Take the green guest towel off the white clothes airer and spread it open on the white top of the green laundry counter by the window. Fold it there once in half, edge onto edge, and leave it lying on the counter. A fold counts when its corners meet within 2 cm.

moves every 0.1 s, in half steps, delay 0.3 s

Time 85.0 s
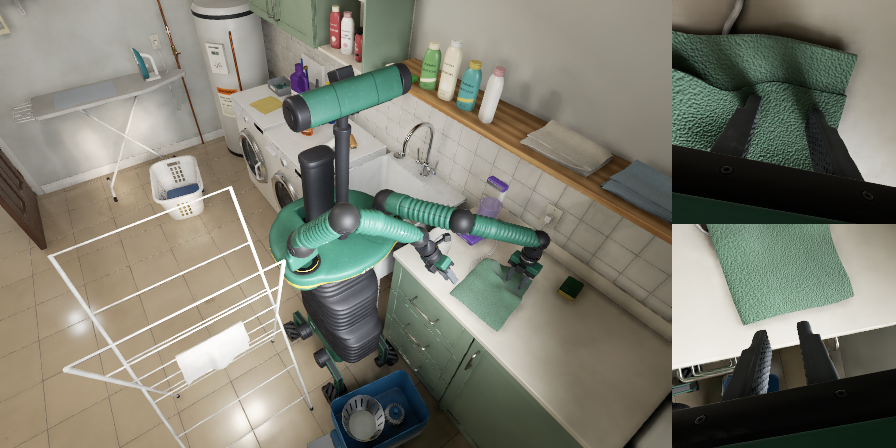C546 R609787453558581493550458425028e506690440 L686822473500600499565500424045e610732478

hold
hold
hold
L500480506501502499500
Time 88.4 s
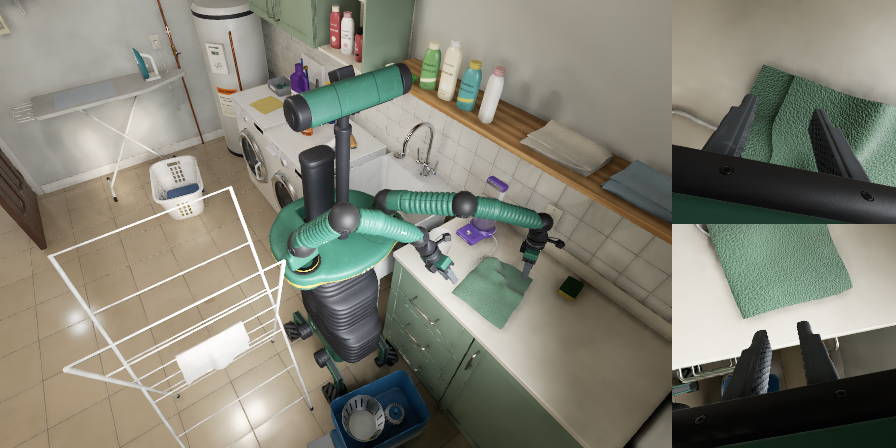C546 R609787453558581493550458425028e505690440 L696810477510599491440499420052e613723488

L499522499500504503500
L496516499
L496514499
L497514500
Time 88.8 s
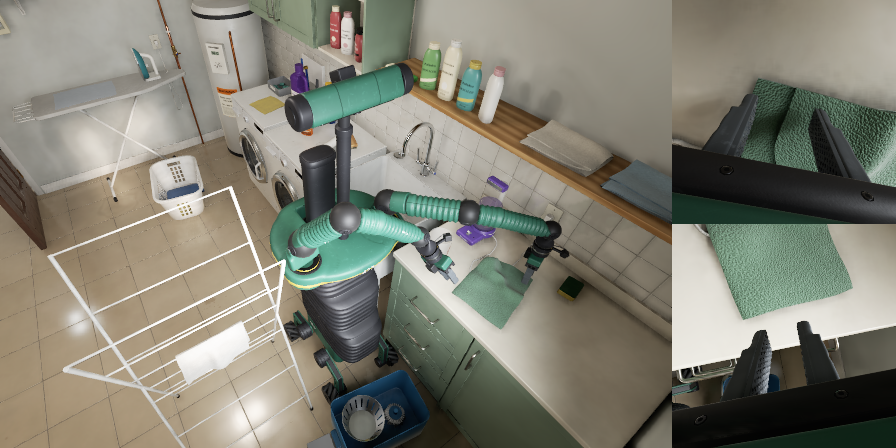C546 R609787453557582493550458425028e505690440 L698818476501600492435495424052e621738494

L496508502
hold
hold
L499502504499500499490
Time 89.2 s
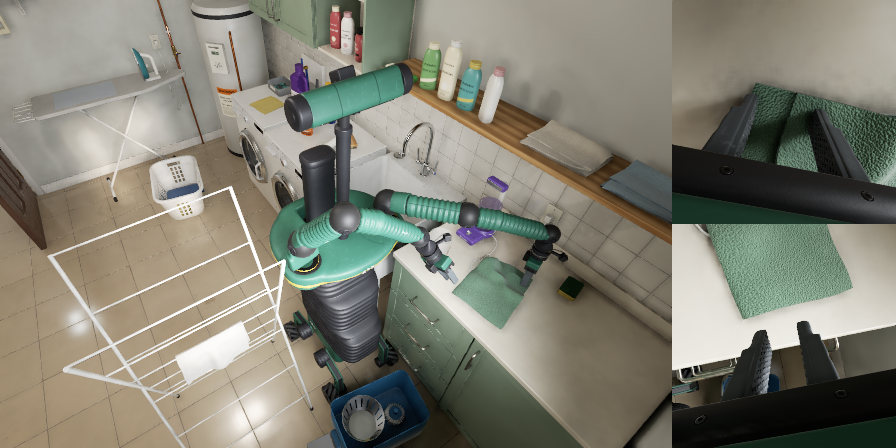C546 R609787453558581493550458425028e505690440 L699822475500600492434494425052e622741495

L500502506494500497490
L503502508494500495490
L502502510494500495500
L502502507497500497503
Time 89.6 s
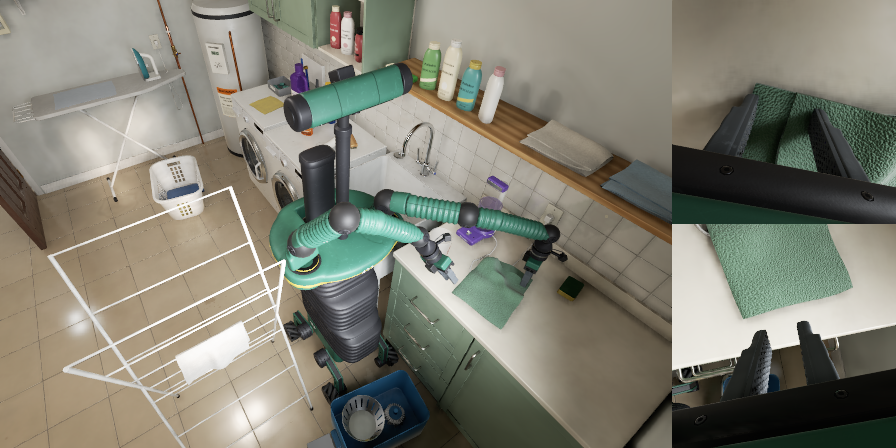C546 R609787453558581493550458425028e505690440 L699822476501600492434494425044e622741494

hold
hold
hold
hold
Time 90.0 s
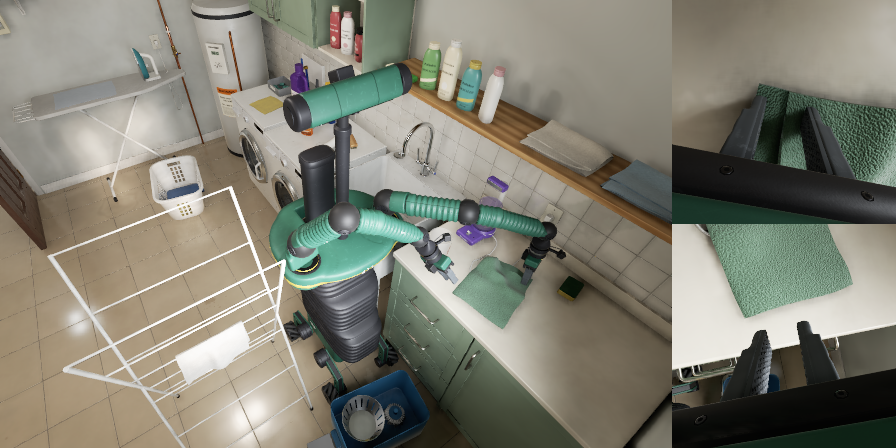C546 R609787453558581493550458425028e505690440 L699822476503599488434493425038e621738494

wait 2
L502502507497500500490
L505502510494500500490
L506502511494500500490
L506502511496500502490
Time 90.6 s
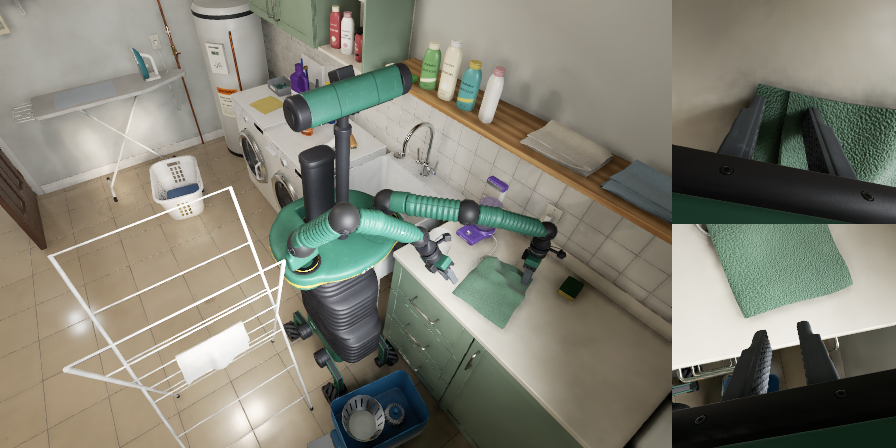C546 R609787453558581493550458425028e506690440 L699822477503599488434493425038e621738494

L503504508496500502492
L500502506
hold
hold
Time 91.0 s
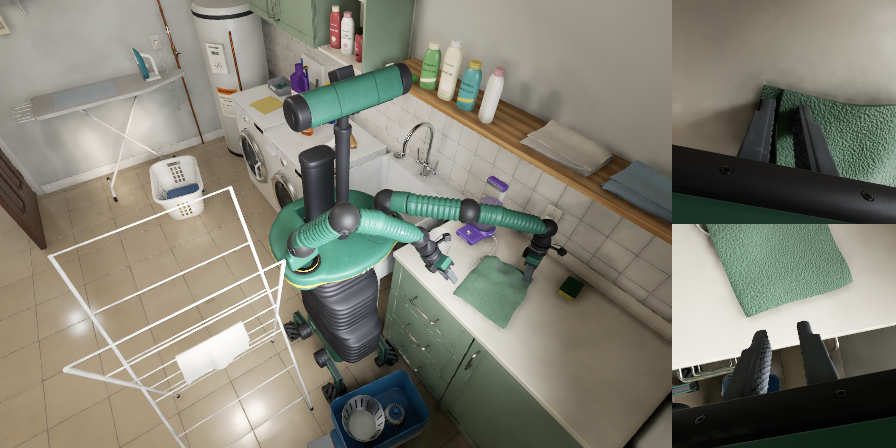C546 R609787453558581493550458425028e506690440 L701822478502599484434489426017e623740498

L499492504501498499500
L499482504
L494468503501498493503
L490454502501498490503
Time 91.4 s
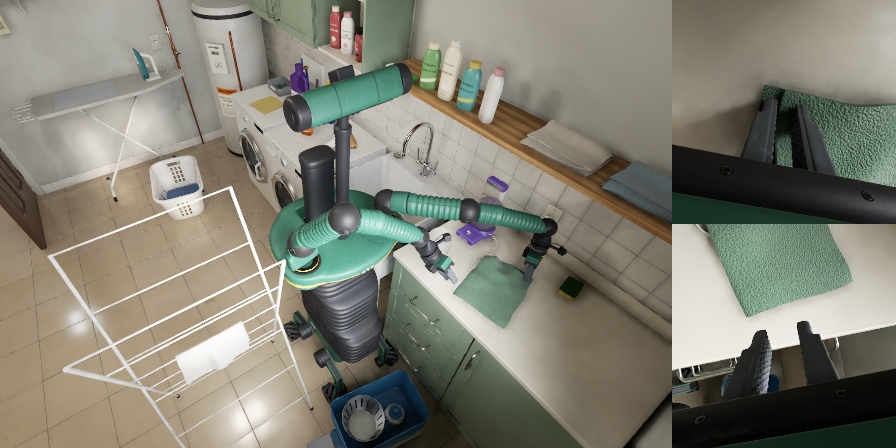C546 R609787453558581493550458425028e506690440 L701822478502599483434488426016e623740499

L484442499501496487500
L482440502501494484500e458428466
L483440503502494483500
L486444503502494483500
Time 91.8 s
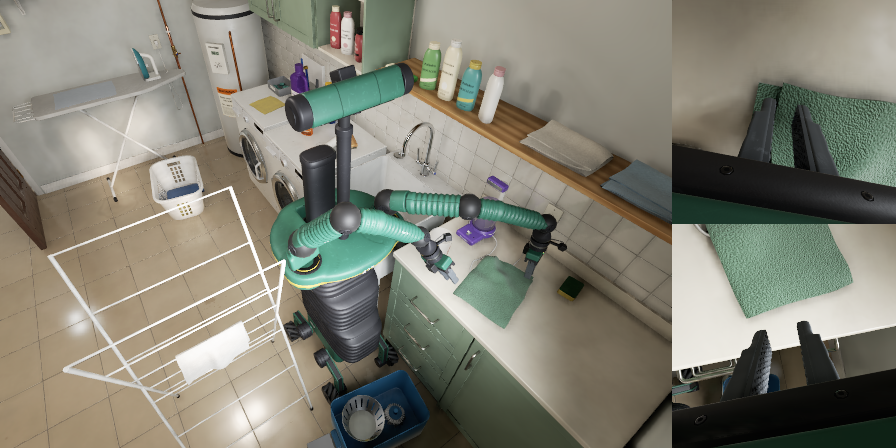C546 R609787453557582493550458425028e505690440 L701815479507598484435492424019e620731496

L490462502
hold
hold
hold
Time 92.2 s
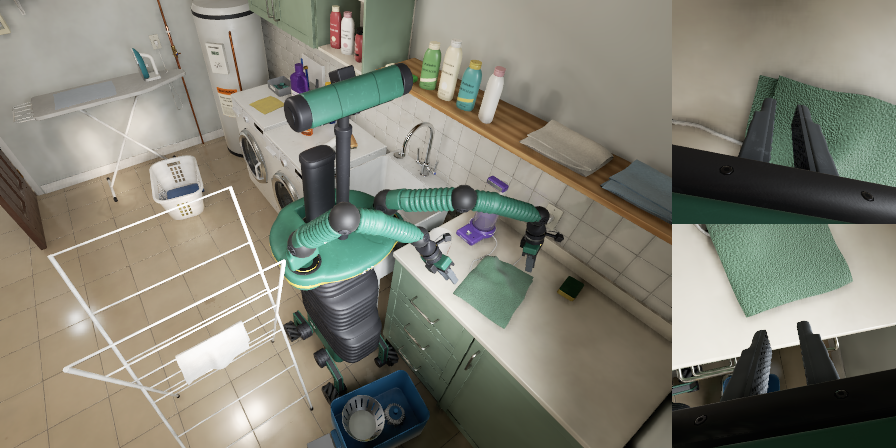C546 R609787453557581493550458425028e505690440 L698804479519597485438500422019e610716490

hold
L463492525503502503518
L432490549506502505500
L417486559506502508500
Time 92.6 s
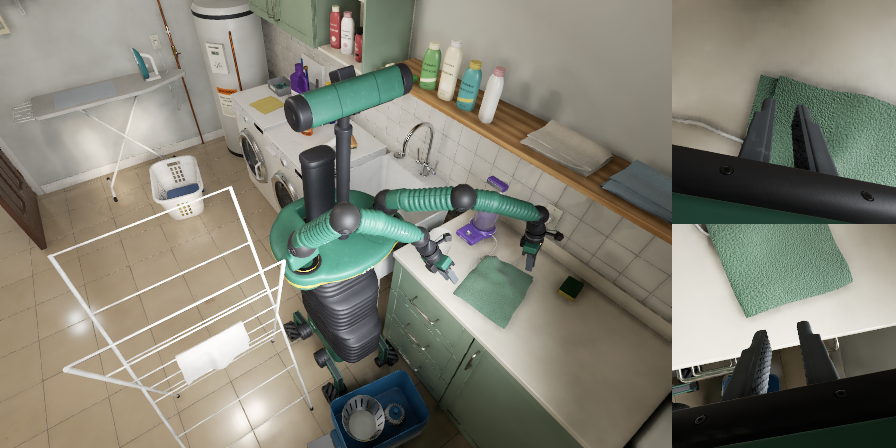C546 R609787453557582493550458425028e505690440 L698804479519597485438500422019e609715489

L415488558507504510500
L418490557509504511500e468462502
L424492552507504510500e470468502
L450492535504502507500
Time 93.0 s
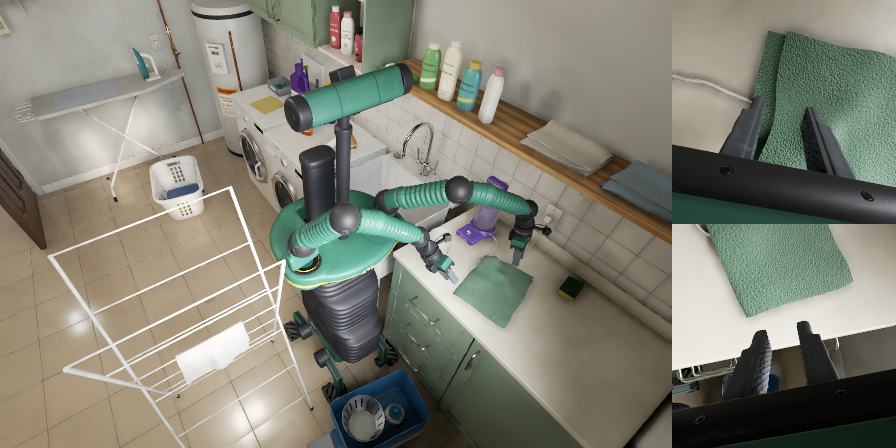C546 R609787453557582493550458425028e505690440 L686803489515598488437500422037e604706490

L478494515
hold
hold
L498518487500500500494
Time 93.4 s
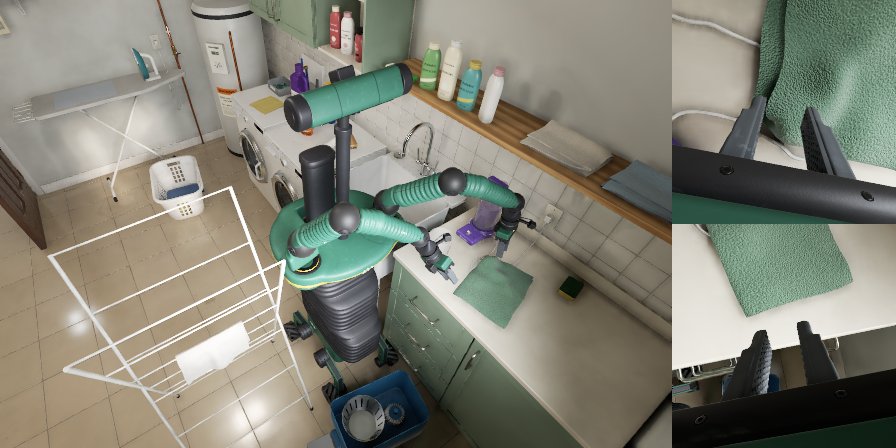C546 R609787453557582493550458425028e505690440 L674802498510599491435500424037e597699491

L501540476
L502550472
L502548474499500499500
L498544484
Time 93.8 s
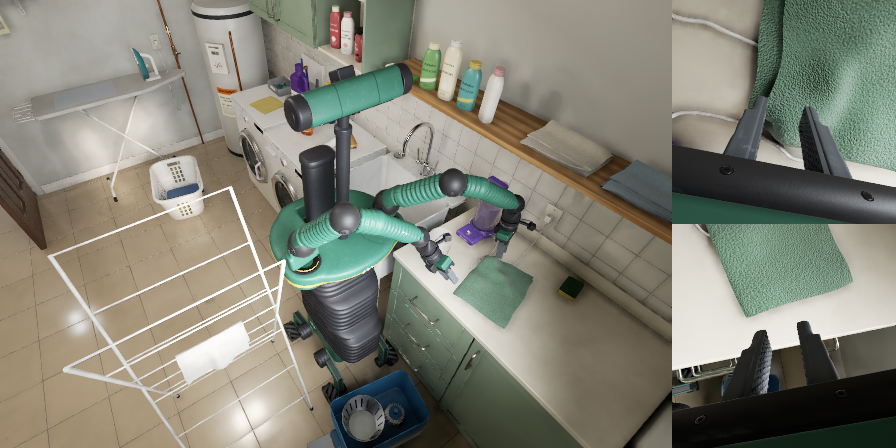C546 R609787453557581493550458425028e505690440 L673805496510599492435500424031e598699491

L494538497
L492526512
L489516520
L488508524
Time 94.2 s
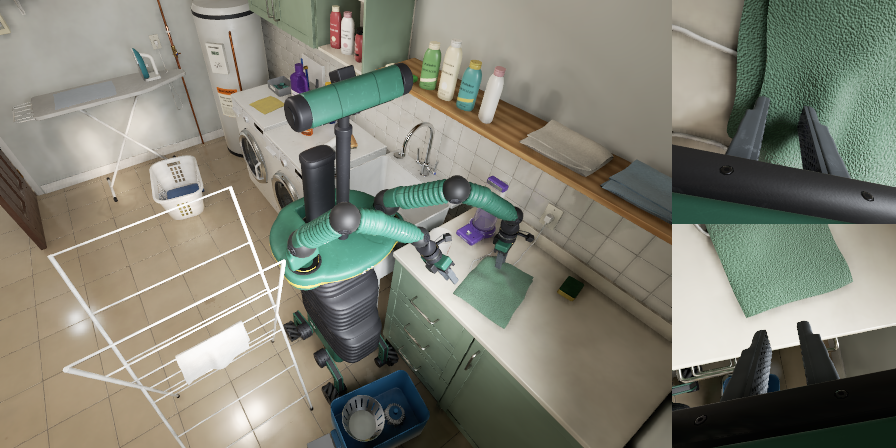C546 R609787453557582493550458425028e505690440 L674815492510599491435500424031e601705488

L488502527
L487500529
L485500530
L487498529
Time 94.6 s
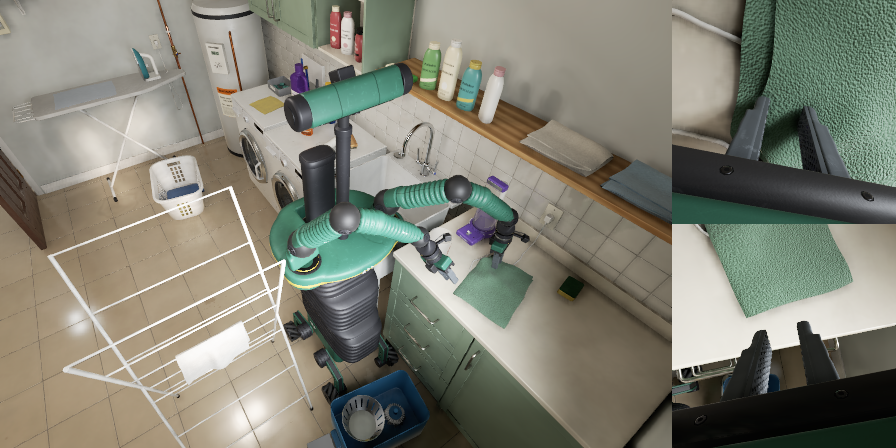C546 R609787453557581493550458425028e505690440 L673819496510599491435500424031e603705490

L488496527e502498507
L491496519e501500501
hold
hold
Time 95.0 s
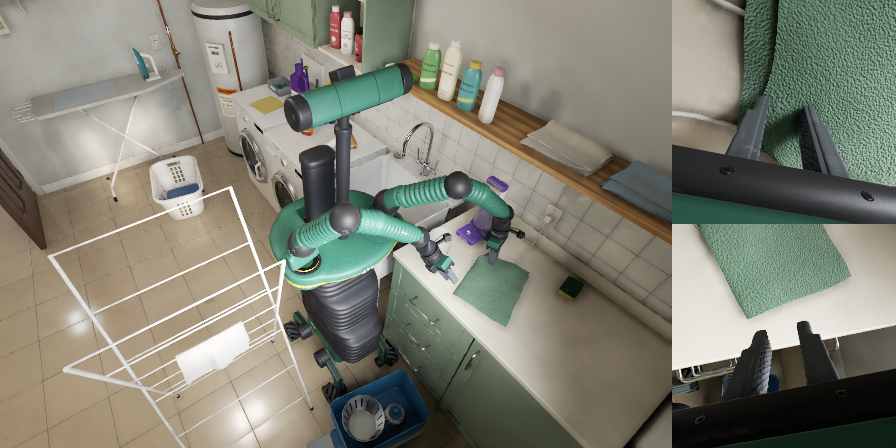C546 R609787453557582493550458425028e505690440 L671820502510599491435500424031e603704493

L499498501
hold
hold
L503474497
L508452491500498497500
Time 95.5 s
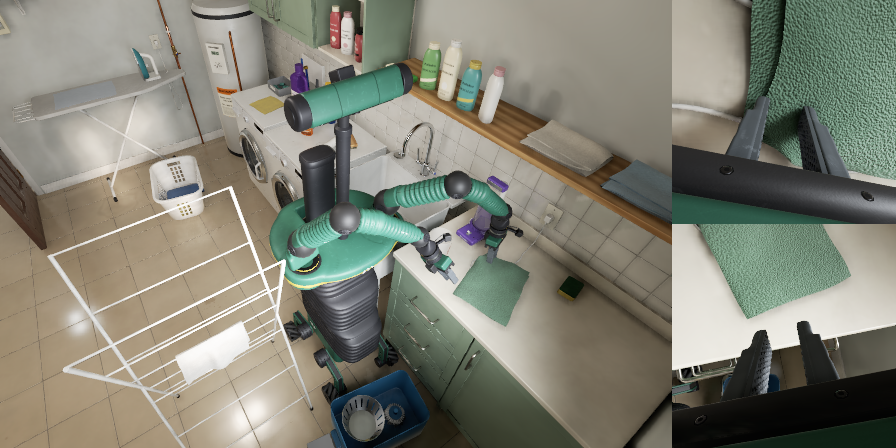C546 R609787453557581493550458425028e505690440 L670820503510599491435500424031e603703493

L522444482
L533448474499496499500
L549462466499494499500
L558476459499494499500
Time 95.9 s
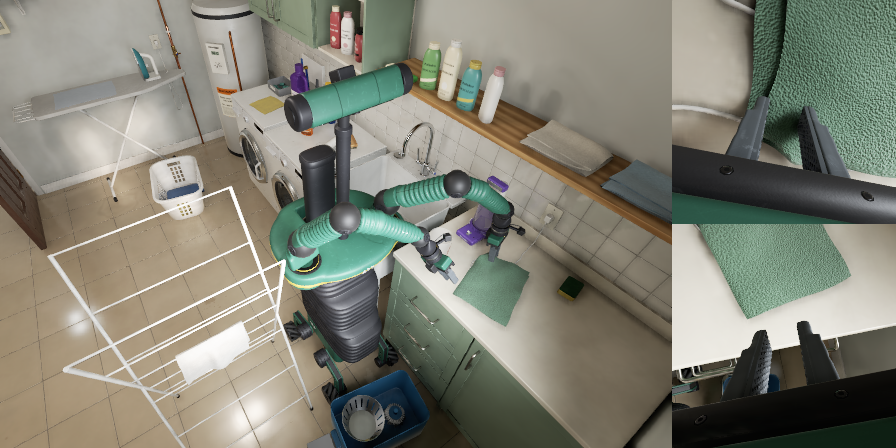C546 R609787453557582493550458425028e505690440 L671815503511599491436500424031e602702493

L563492460499494499500
L563502463497492497500
L563510466497492497500
L557512469498492496500
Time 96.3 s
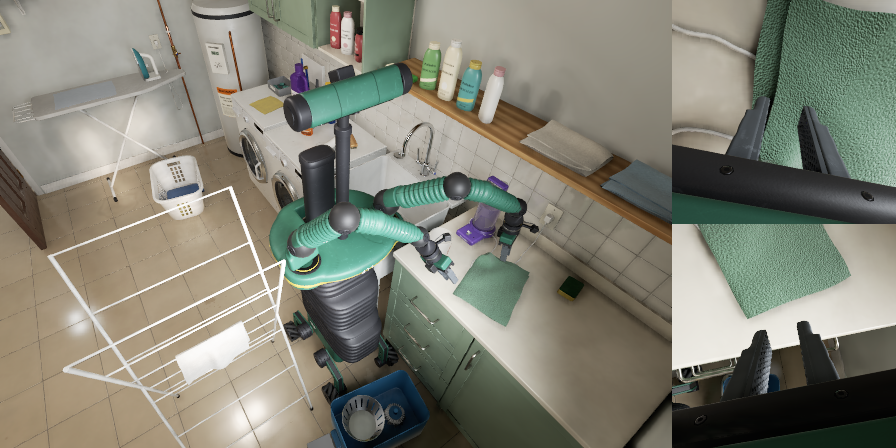C546 R609787453558581493550458425028e505690440 L681808496512599491438500421031e603705491

L535508481498494496500
hold
hold
hold
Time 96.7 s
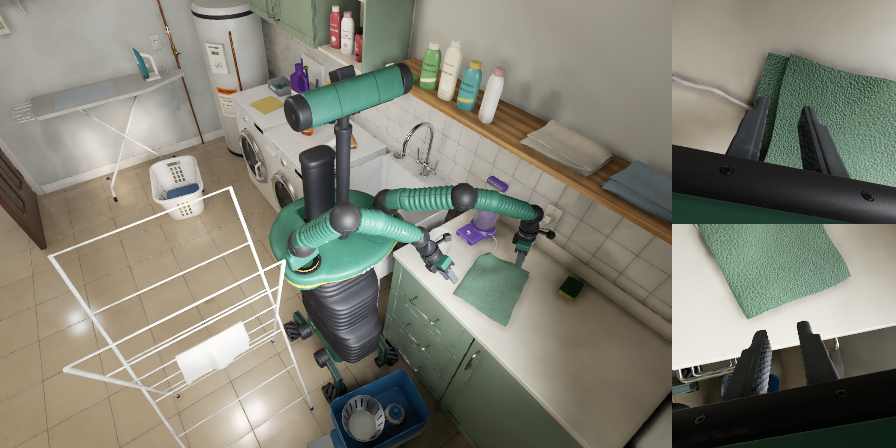C546 R609787453558581493550458425028e505690440 L694810488513599491443500418031e611716490

hold
hold
L515510495492506500492
L529524489483512500500
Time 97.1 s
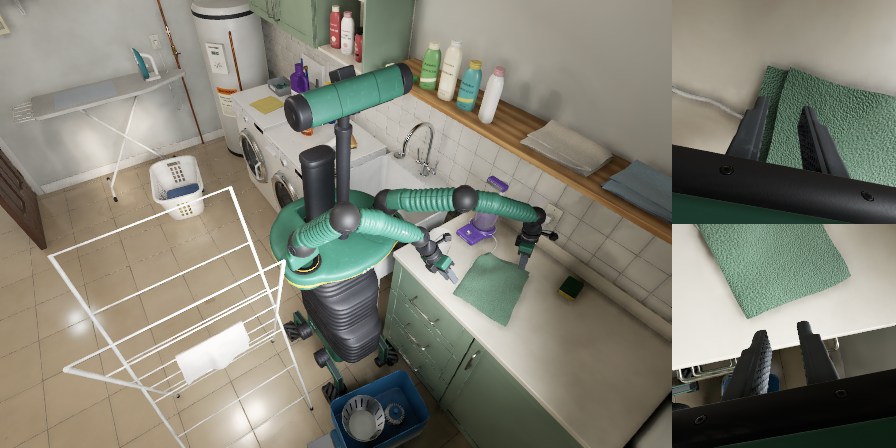C546 R609787453558581493550458425028e505690440 L696810487514599490444500417031e611717490

L535532489479514502500
L532532489479514502500
L522526491484510499500
L511520494490506499500
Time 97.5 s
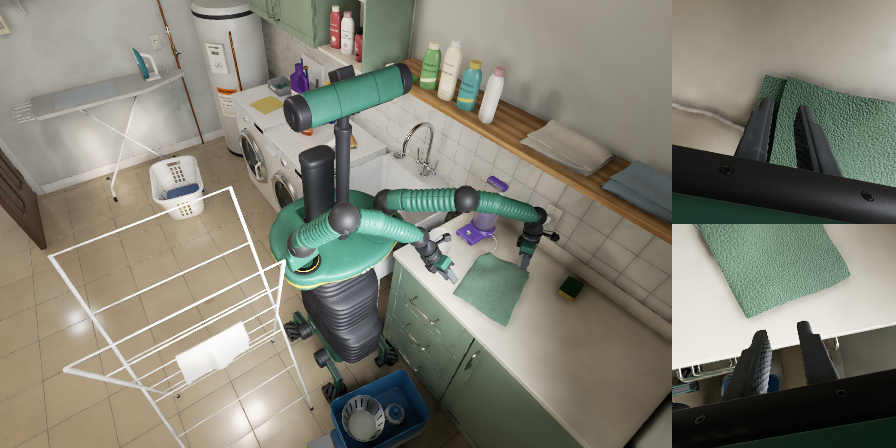C546 R609787453558581493550458425028e505690440 L699813486513598485440496420023e615721494

L501514496
L497514500
L496508502
hold
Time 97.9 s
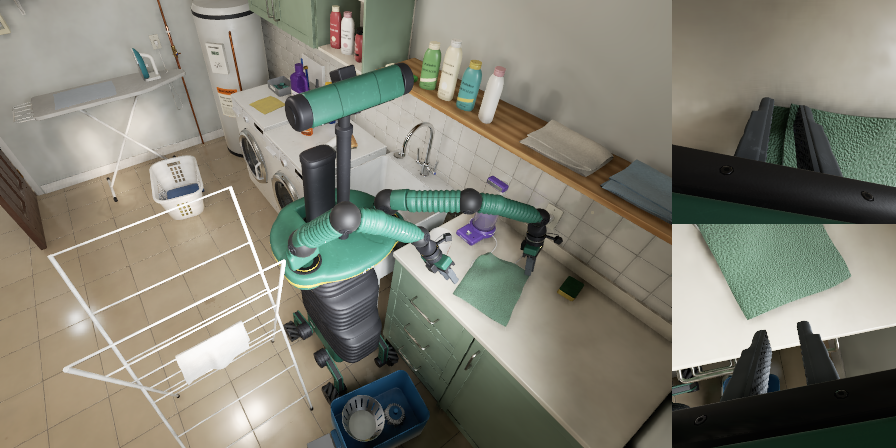C546 R609787453557582493550458425028e505690440 L704819484511596474435487425023e622730501

hold
hold
L502500504496500504490
L503500508492500509500
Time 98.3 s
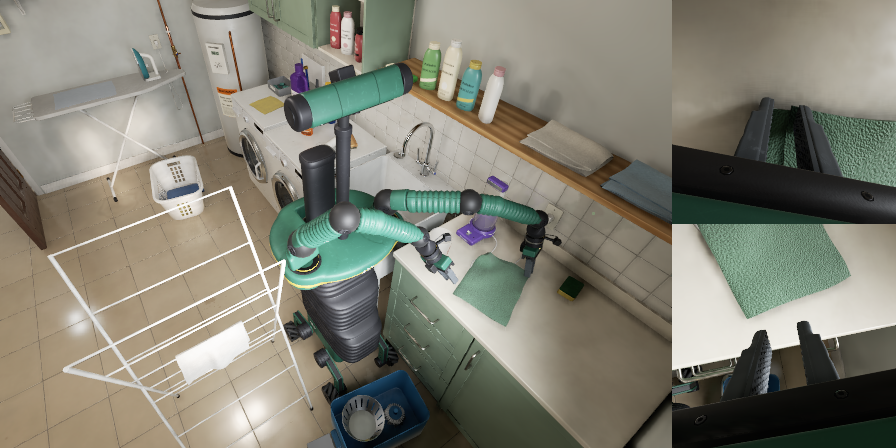C546 R609787453558581493550458425028e505690440 L704821484511596473435486426023e622731501

L503500508492500506500
hold
hold
hold
